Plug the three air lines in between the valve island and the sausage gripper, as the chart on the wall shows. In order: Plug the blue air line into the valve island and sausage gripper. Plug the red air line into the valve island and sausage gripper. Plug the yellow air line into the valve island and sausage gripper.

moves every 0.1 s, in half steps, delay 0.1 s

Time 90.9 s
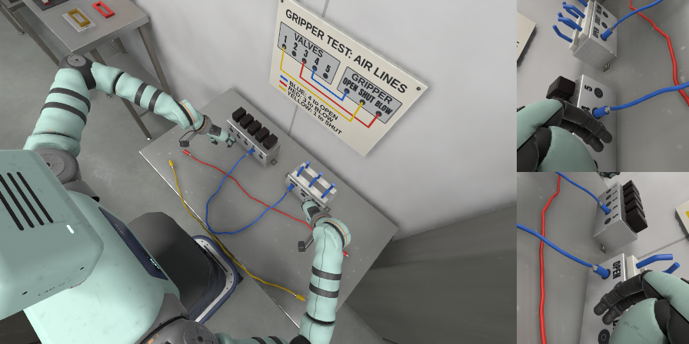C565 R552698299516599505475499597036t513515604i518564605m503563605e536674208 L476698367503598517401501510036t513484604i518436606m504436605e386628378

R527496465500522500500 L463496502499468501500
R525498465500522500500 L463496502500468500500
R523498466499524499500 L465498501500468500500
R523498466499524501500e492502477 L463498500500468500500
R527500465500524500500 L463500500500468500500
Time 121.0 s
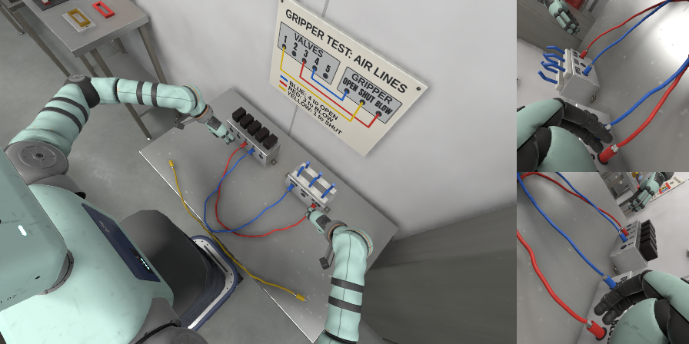C565 R556694289517598511449499586035t512516604i517563605m503563605e539654196 L475694370510598517412501547035t513484605i518437606m503437605e377640373

R501506449499530501500 L448506495499472501500
R498508449499528501500 L448506492499474501500
R495508449499528501500 L449506491497474500500
R494506450499530501500 L451506489499472501500
R492506452499530501500 L452508485499472501500
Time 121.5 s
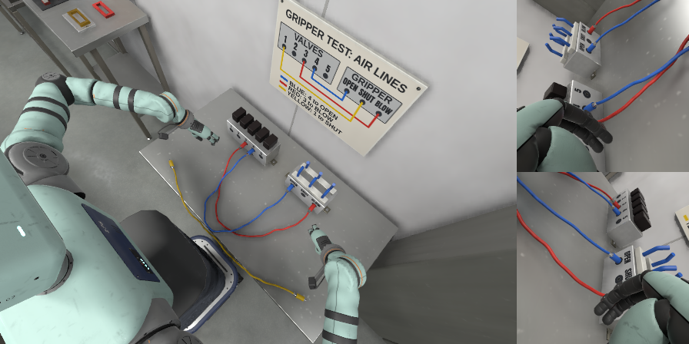C565 R556697276518598505473500596035t512516604i517563605m503563605e535651183 L462696369506598517403501525035t513484605i518437606m503437605e366637370

R492508452499528501500 L452508482499474501500
R489510452500526503500 L454506481499474501500
R485510450501526501500e469496454 L452508477499476501500
R482512445500526500500e464498451 L449510474500476500500
R480514442500526500500 L447512474500476500500
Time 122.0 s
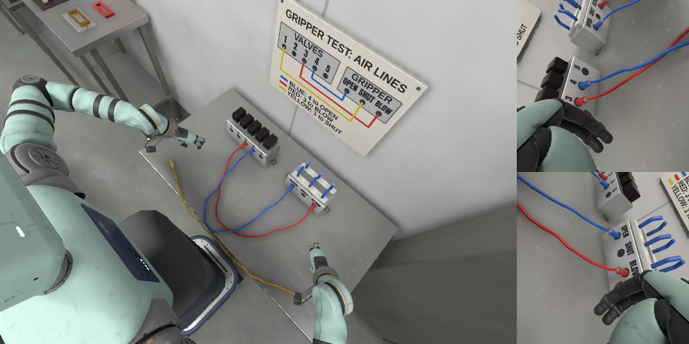C565 R553700263517599501500499600035t513516604i517563605m503563605e528648170 L448699364500599517400500499035t513484605i518437606m503437605e355637366

R477514442500526500500 L447514474497478500500
R475516443499526501500 L448516475497478500500
R477518445499526501500 L451518478500476500500
R478520449499526501500 L456520481500476500500
R481520457500526500500 L461522482500478500500
